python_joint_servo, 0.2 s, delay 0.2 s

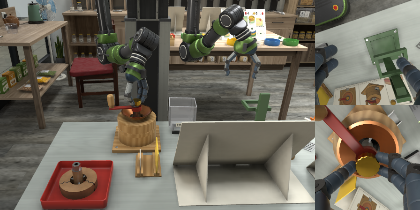R joints -33 3 114 -38 -99 -121, 459 -57 922, 0 1 -100, -78 62 0, 27, tips 0 -24 145, 12 20 147, -12 20 146. L joints 21 -7 139 -28 -101 -147, 364 381 999, 0 -1 -100, 40 92 -1, 92, tips 0 55 146, 12 -54 147, -12 -54 147. Torso joints 656. Base. Camera 1419 -36 1356, -90 6 -43, 6 100 1
right.servo_j([-0.568, 0.054, 1.984, -0.655, -1.722, -2.109])
right.gripper.move(0.027)
right.move_thumb(0.000, -0.024, 0.145)
right.move_index(0.012, 0.020, 0.147)
right.move_middle(-0.012, 0.020, 0.146)
left.servo_j([0.364, -0.119, 2.428, -0.480, -1.760, -2.571])
left.gripper.move(0.092)
left.move_thumb(0.000, 0.055, 0.146)
left.move_index(0.012, -0.054, 0.147)
left.move_middle(-0.012, -0.054, 0.147)
torso.move(0.656)
base.move(0.000, 0.000, 0.000)

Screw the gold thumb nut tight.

right.servo_j([-0.579, 0.115, 1.913, -0.749, -1.925, -1.856])
right.gripper.move(0.013)
right.move_thumb(0.000, -0.009, 0.141)
right.move_index(0.012, 0.010, 0.143)
right.move_middle(-0.012, 0.010, 0.143)
left.servo_j([0.365, -0.120, 2.430, -0.479, -1.760, -2.572])
left.move_thumb(0.000, 0.054, 0.146)
